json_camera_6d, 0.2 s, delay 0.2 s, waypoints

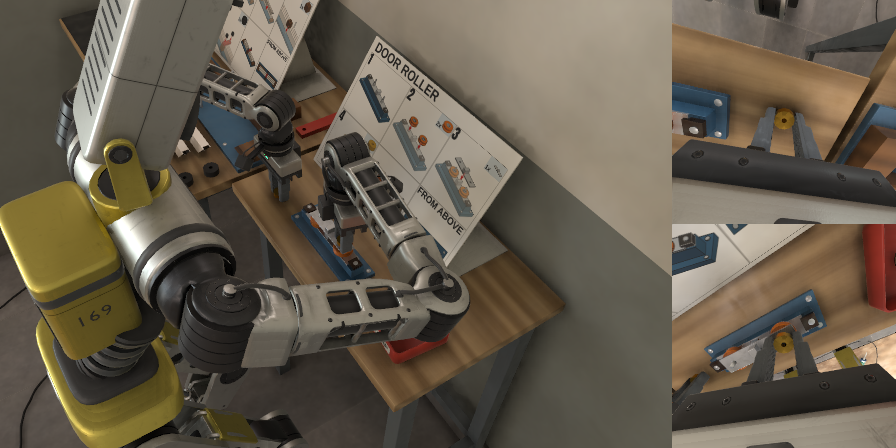R 13 28 1194, -2 67 74, 29 71 -64, 24. L -117 -69 1346, -2 67 74, -54 -63 56, 24. Base. Camera 970, 1 -67 -74
{"right": {"position": [0.013, 0.028, 1.194], "rotation": [0.958, -0.199, 0.207, 0.286, 0.715, -0.638], "gripper": 0.024}, "left": {"position": [-0.117, -0.069, 1.346], "rotation": [-0.839, 0.393, -0.375, -0.543, -0.630, 0.555], "gripper": 0.024}, "base": [0.000, 0.000, 0.000]}

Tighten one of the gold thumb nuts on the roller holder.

{"right": {"position": [0.013, 0.028, 1.194], "rotation": [0.955, -0.210, 0.212, 0.298, 0.712, -0.635], "gripper": 0.031}, "left": {"position": [-0.117, -0.069, 1.346], "rotation": [-0.848, 0.387, -0.363, -0.530, -0.635, 0.561], "gripper": 0.019}, "base": [0.000, 0.000, 0.001]}
